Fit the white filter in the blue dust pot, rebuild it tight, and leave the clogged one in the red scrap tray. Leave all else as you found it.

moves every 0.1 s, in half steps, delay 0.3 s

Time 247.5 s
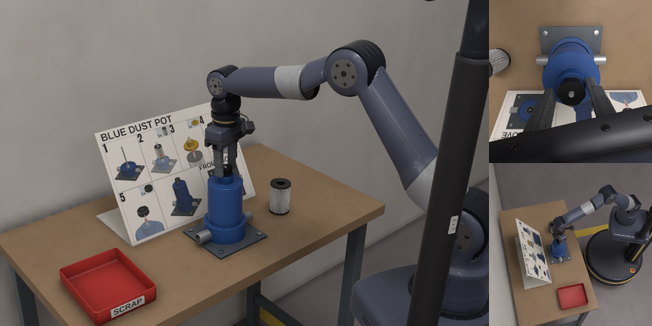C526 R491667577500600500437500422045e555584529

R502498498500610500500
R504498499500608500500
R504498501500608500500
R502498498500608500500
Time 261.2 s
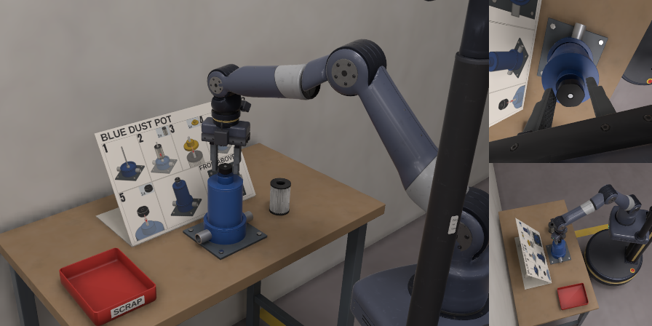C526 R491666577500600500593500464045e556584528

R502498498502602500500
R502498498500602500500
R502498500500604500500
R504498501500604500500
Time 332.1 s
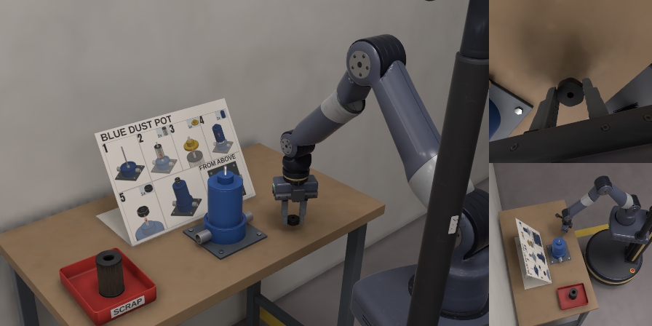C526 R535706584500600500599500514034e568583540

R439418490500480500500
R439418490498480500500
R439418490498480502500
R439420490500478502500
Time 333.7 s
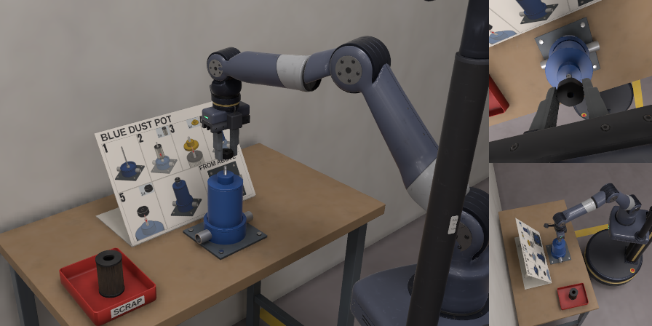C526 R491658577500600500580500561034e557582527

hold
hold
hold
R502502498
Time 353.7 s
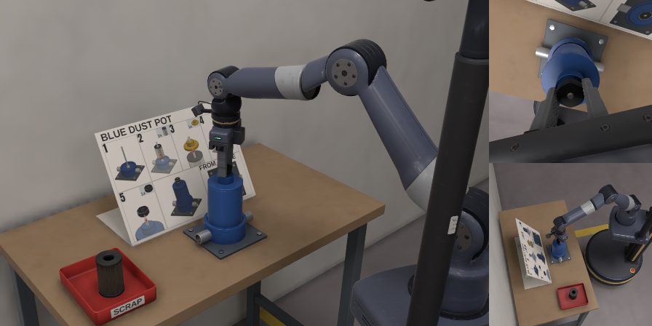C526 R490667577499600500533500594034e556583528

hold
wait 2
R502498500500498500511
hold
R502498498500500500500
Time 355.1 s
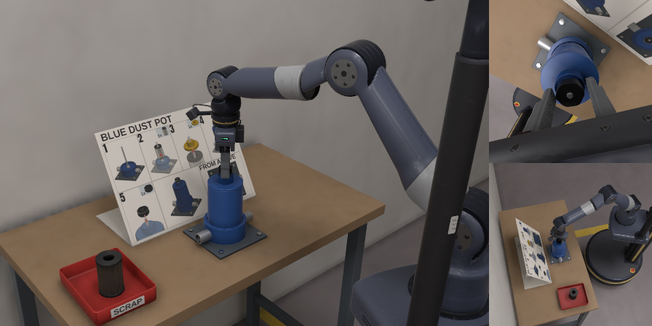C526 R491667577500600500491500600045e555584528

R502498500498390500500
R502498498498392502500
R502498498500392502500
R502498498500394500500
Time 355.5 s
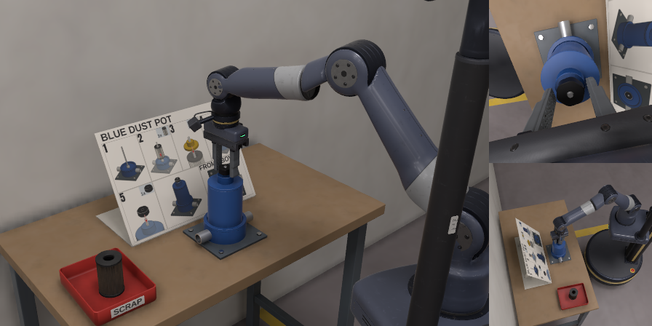C526 R491667577500600500421500561045e555584528

R502498498500392500500
R502498500500392500500
R502496500500390500500
R502498498498392500500
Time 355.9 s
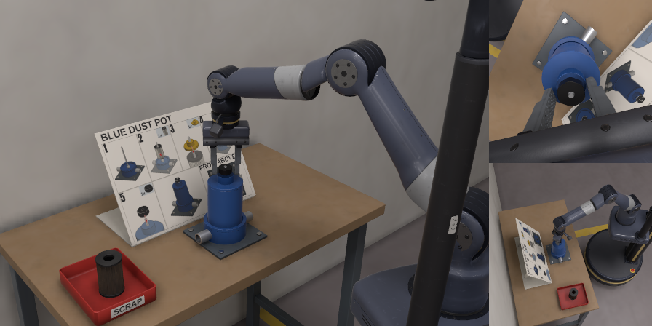C526 R491667577500600500401500485045e556584528

R502498498498392500500
R502498498500392502500
R502498498500392502500
R504498499500392500500
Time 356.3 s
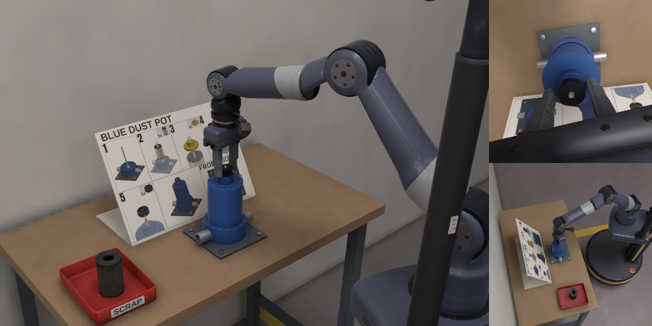C526 R491667577500600500444500417045e555584529

R502500500500390500500
R502498500500392500500
R502498498500392500500
R502498498500392500500
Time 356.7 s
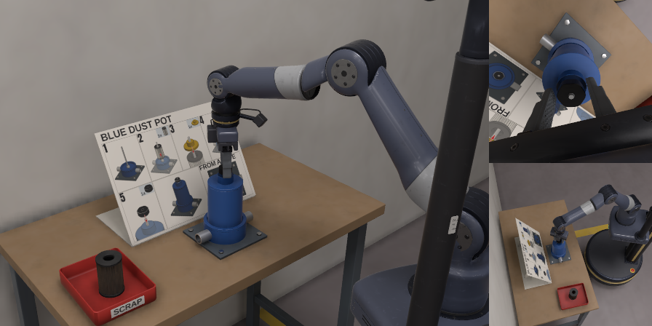C526 R491667577500600500522500402045e556584529

R502498498500392502500
R502498498500392502500
R502498498500392500500
R502498498500392500500
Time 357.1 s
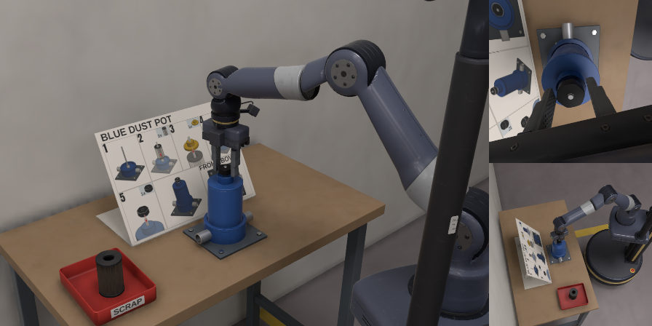C526 R491667577500600500586500450045e555584529

R502498500500392500500
R504498501500402500500
R502498498500440500500
R502498498
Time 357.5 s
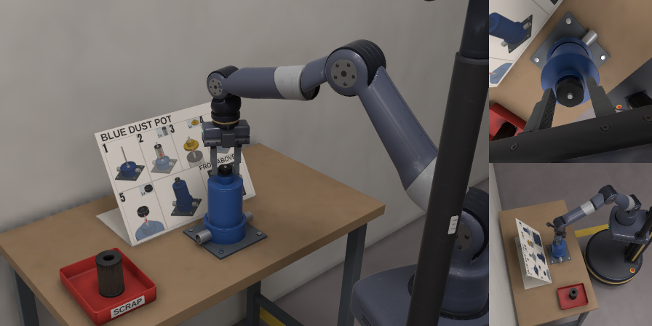C526 R491667577500600500596500528045e555584528

hold
R502498500500500500460
R502498498500500500460
R502498498500500500460
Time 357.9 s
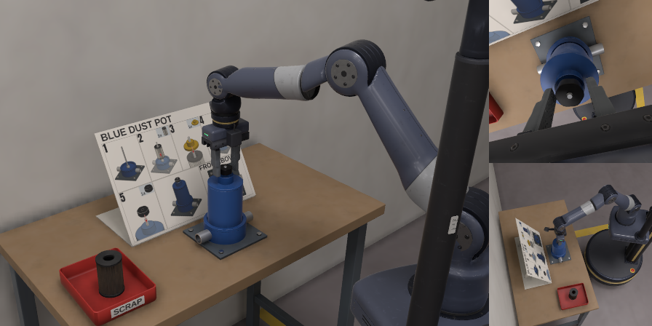C526 R491667577500600500579500561045e555584528

hold
R504498501500512500500
R504498499500550500500
R504498499500588500500
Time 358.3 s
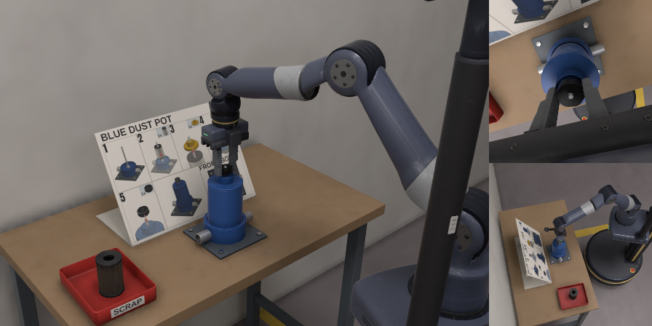C526 R490667577500600500579500561034e555584528

R504498499500606500500
R504498499500610500500
R504498501500610500500
R504498501500610500500
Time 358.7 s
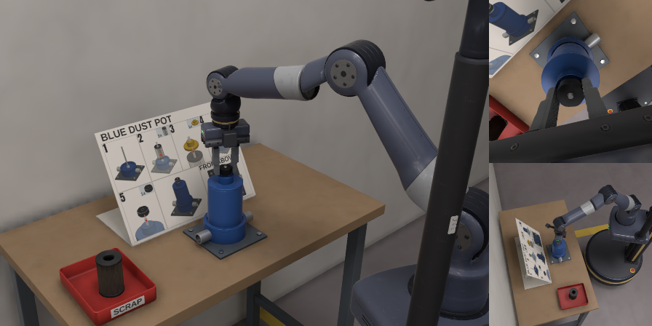C526 R491667577500600500598500521034e555584528

R504498501502610500500
R504498501502610498500
R504498501500608498500
R504498501500608498500
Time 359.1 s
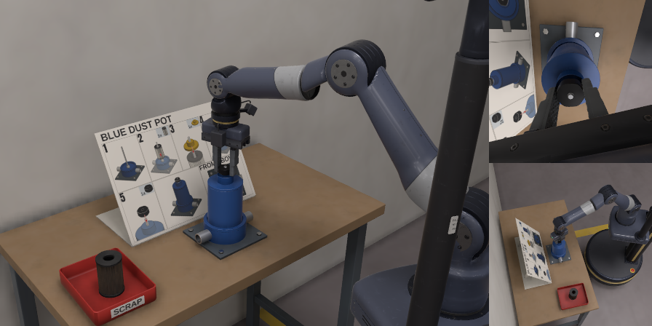C526 R491667577500600500582500442034e556584529

R504498501500610498500
R504498501500610498500
R504498501500608498500
R504498501500608498500
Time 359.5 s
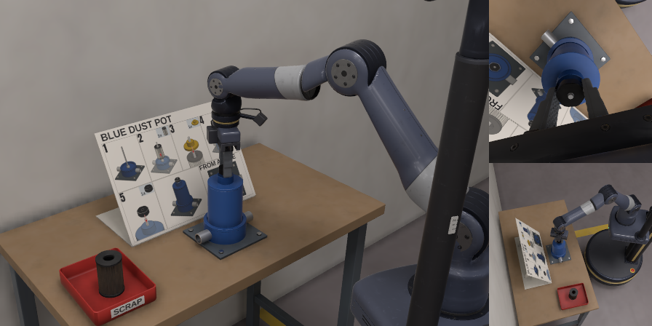C526 R491667577499600500513500401034e556584529

R504498501500608498500
R504498501500610498500
R504498501500610498500
R504498501500608498500
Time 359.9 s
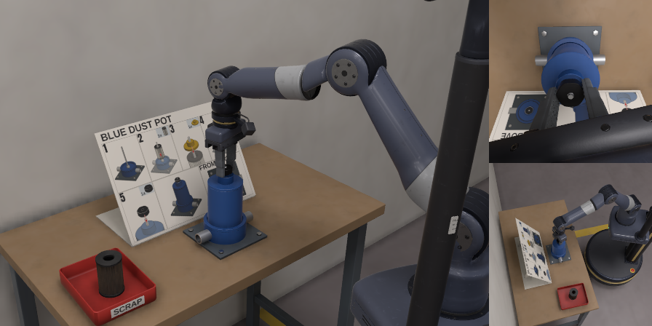C526 R491667577499600500437499422034e556584528

R504498501500608498500
R504498503500608498500
R504498503500610498500
R506498501500610498500
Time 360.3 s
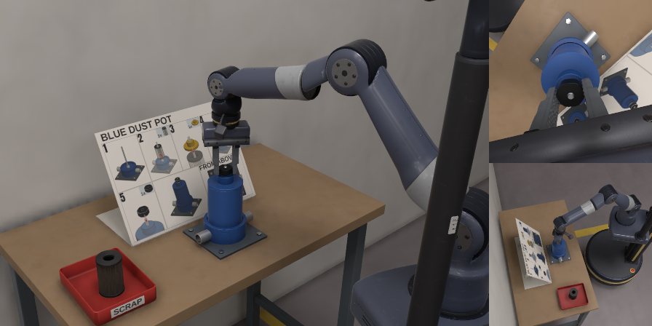C526 R491668577499600500400499493034e556583528

R506498501498608498500
R506498501498608498500
R506498501498608498500
R506498501498608498500
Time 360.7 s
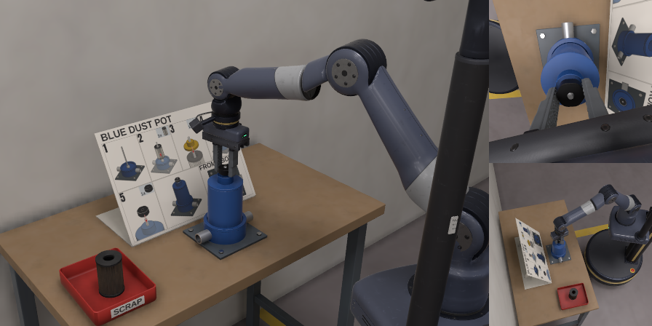C526 R490668577499600500427499568034e556583528

R506498501498610498500
R506498501498600498500
R506498501498558498500
hold
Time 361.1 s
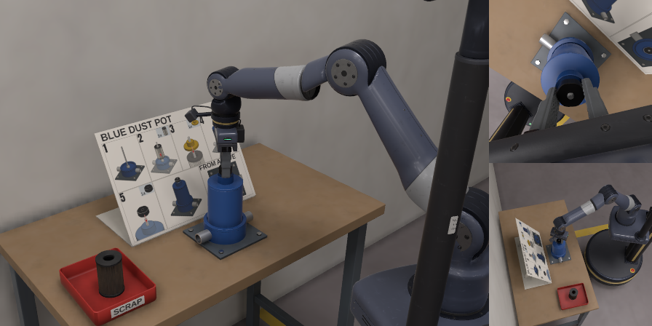C526 R490668577499600500500500600034e556584528

hold
R502498498500500500500
hold
hold
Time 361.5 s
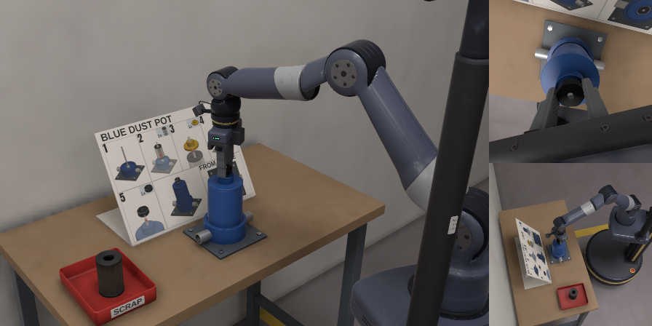C526 R490668577500600500536500593034e555584528

hold
hold
R502498500500500500511
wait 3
R504498499500480500500
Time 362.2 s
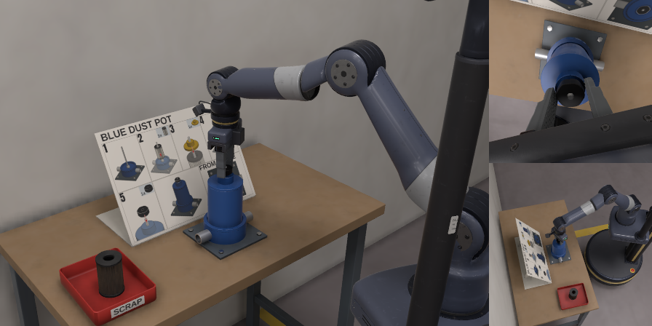C526 R490668577500600500536500593044e555584528

R504498499498440500500
R504498499498410500500
R504498501500400500500
R504498499500398502500
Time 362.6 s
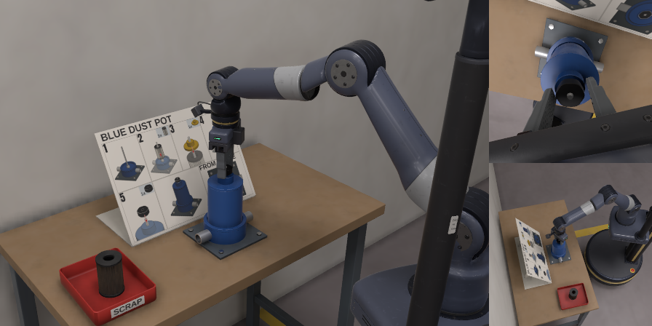C526 R491668577500600500524500597045e555584528

R502498498500396502500
R502498498500398500500
R502498498500400500500
R502498498500398500500
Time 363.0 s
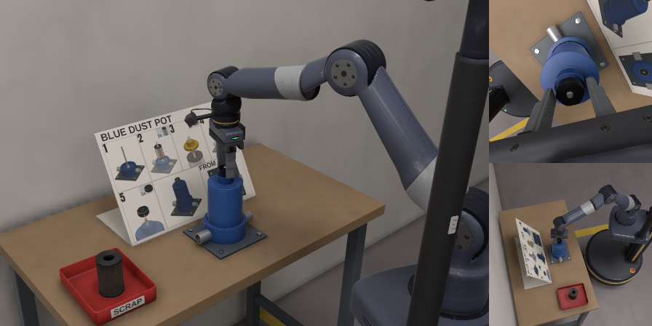C526 R491668577500600500451500587045e556584529

R502498500500398500500
R502498500498398500500
R502498498498398500500
R502498498500398502500
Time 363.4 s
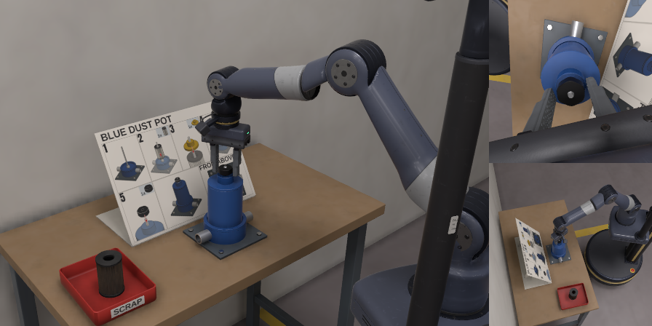C526 R491668577500600500404500529045e556584528

R502498498500398502500
R504498501500398500500
R502498498500398500500
R502498498500398500500
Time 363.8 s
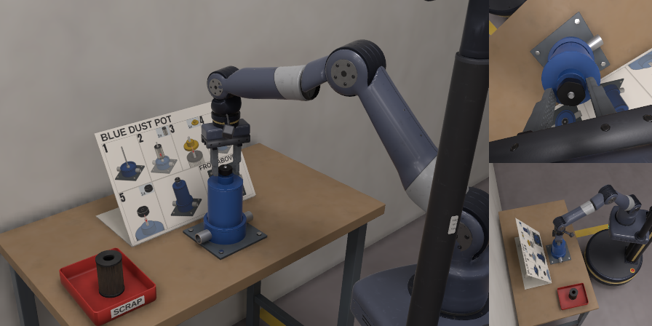C526 R491668577500600500411500454045e556584529

R502498498500398500500
R502498498500416500500
R502498498500458500500
hold
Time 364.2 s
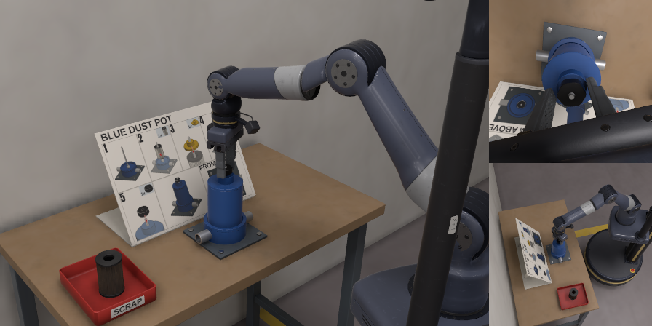C526 R491668577500600500469500405045e556584529

hold
R502498500500500500460
R502498500500500500460
R502498498500500500461
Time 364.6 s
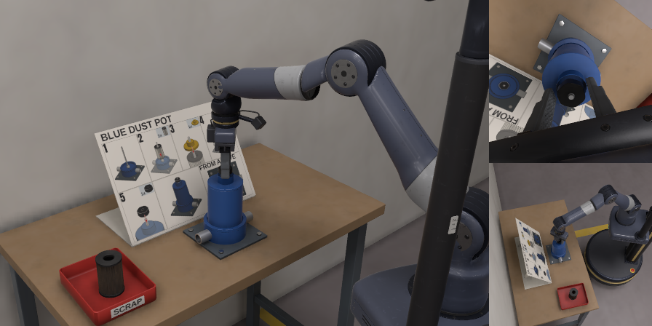C526 R491668577500600500497500400045e555584528

hold
R502498500500520500500
R502498500500560500500
R502498500502592500500
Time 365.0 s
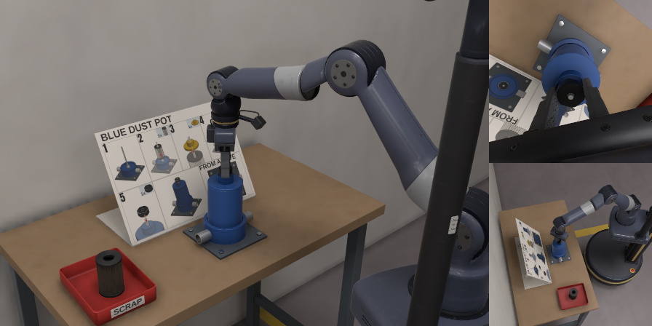C526 R491668577500600500497500400035e555584529

R502498500502602500500
R504498503502604500500
R504498503502604500500
R504498503502604498500
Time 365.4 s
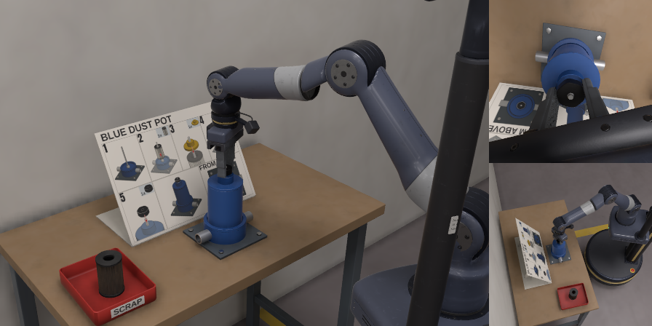C526 R491668577500600499450500413035e555584529

R504498503502602498500
R504498503502602498500
R504498503502602498500
R504498503502604498500
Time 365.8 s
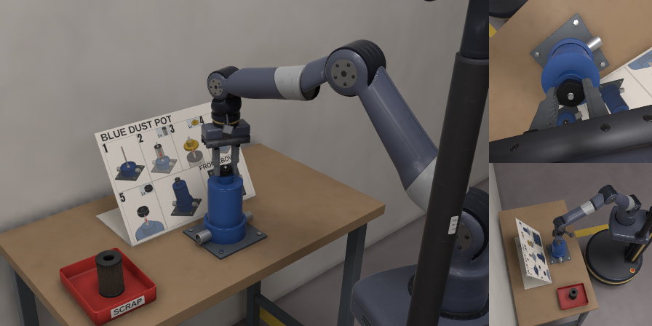C526 R491668576499600499404499474035e556584529

R506498503500604498500
R506498503500590498500
R506498503500566498500
R506498503500548498500
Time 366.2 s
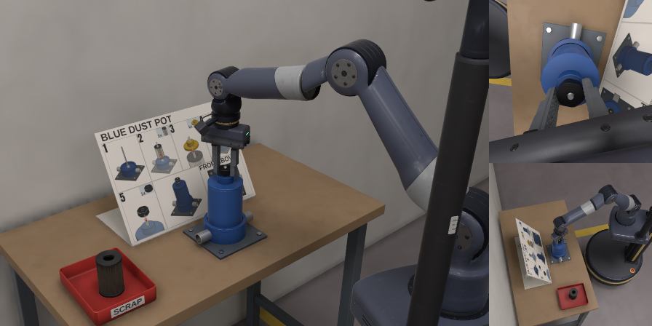C526 R490668576499600500413499549035e556584528

R506498501500540498500
R506498501500540498500
R506498501500540498500
R504498501500534498500
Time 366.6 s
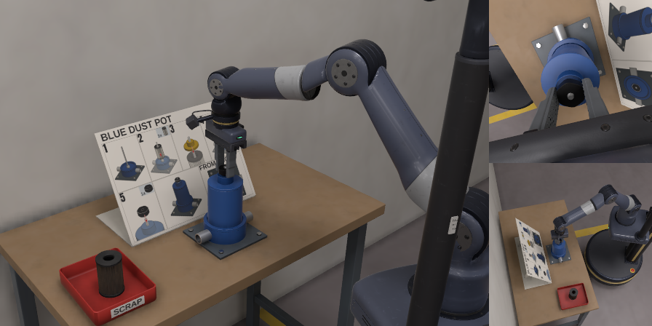C526 R490668577499600500444499583035e556584528

hold
hold
hold
R500498500500514500500
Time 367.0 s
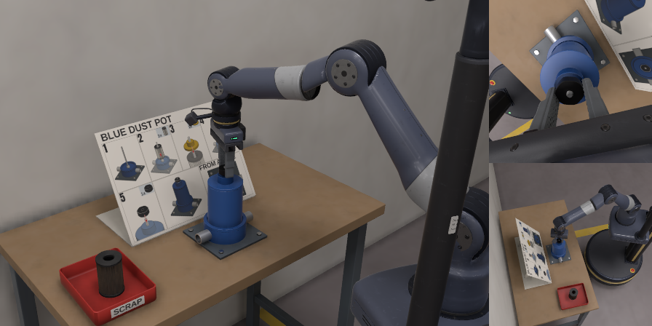C526 R491668577500600500466500594034e556584529

R500498500500528500500
R500498500500532500500
R500498500500534502500
R502498500502536502500
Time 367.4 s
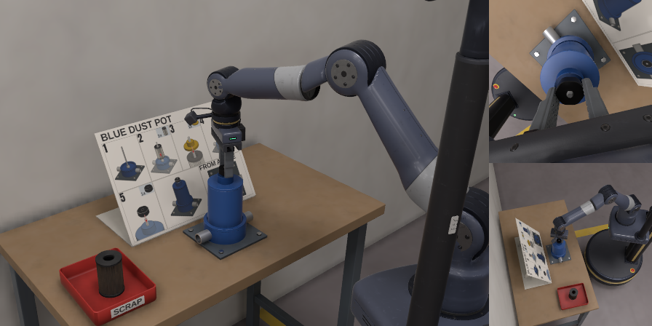C526 R491668577500600500473500596034e555584529

R502498500502534500500
R502498500500522500500
R502498500500512500500
hold
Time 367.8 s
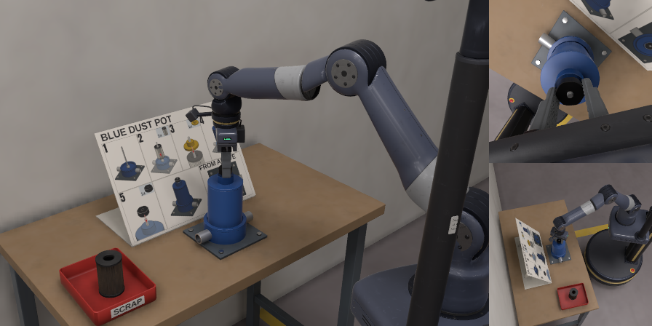C526 R491668577500600500496500600034e556584528

hold
R502498500500504500526
hold
hold
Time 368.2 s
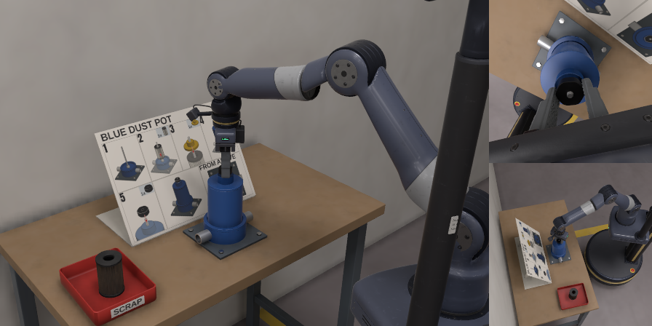C526 R491668577500600500501500600034e555584528

hold
hold
hold
R502496498
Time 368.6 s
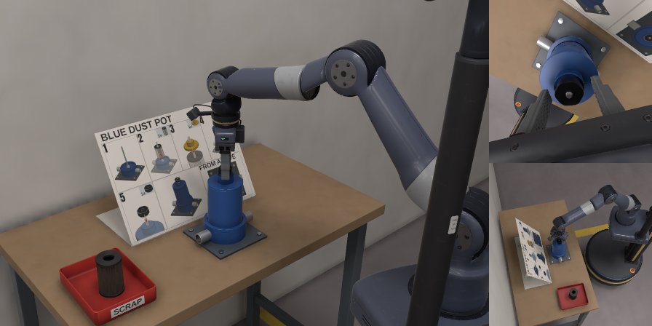C526 R491668577500600500502500600060e555584529

R502482498
R502464498
R507442497
R512428492500500500530
R528422478
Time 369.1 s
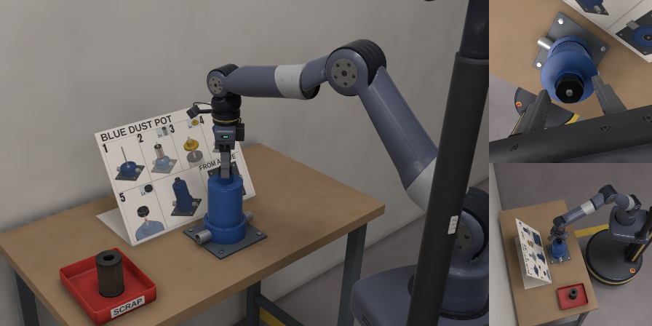C526 R491665577500600500503500600060e556584528

R544426467
R553438462
R551450464
R539466472
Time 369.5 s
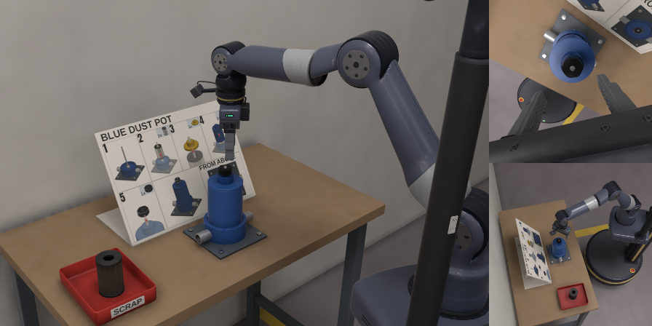C526 R495650574500600500503500600078e560578525

R527478482
R514490490
R507496497
hold
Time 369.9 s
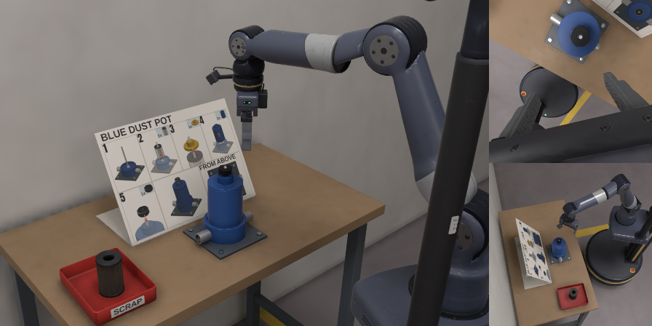C526 R504641567500600500503500600090e570569518

hold
hold
hold
hold
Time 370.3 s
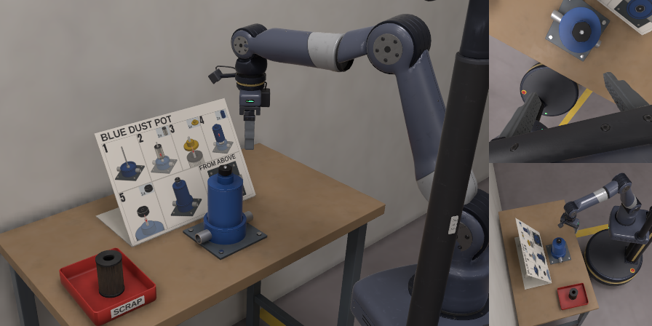C526 R505640566500600500503500600090e572568517

hold
hold
hold
hold
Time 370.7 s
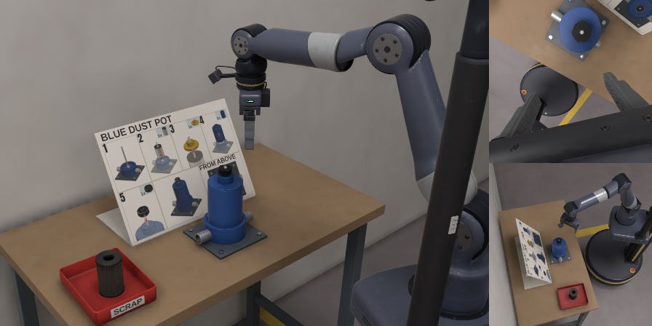C526 R505640566500600500503500600090e572568517

hold
hold
hold
hold
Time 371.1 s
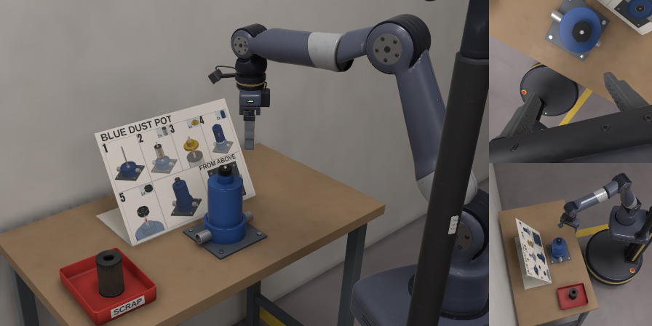C526 R505640566500600500503500600090e572568517

done
